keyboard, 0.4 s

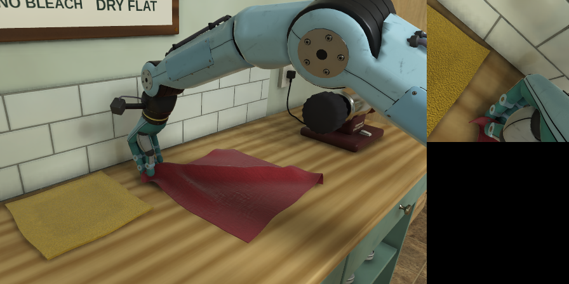R -147 376 702, 19 97 -18, -69 26 67, 0, tips 16 36 125, 24 50 126, 4 49 127, -13 47 122, -27 49 109. Camera 1285, 1 39 92, 100 -3 0

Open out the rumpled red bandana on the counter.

> z14 thumb -2 -31 9 index 2 28 6 middle 0 24 3 ring 0 17 0 little -2 20 0
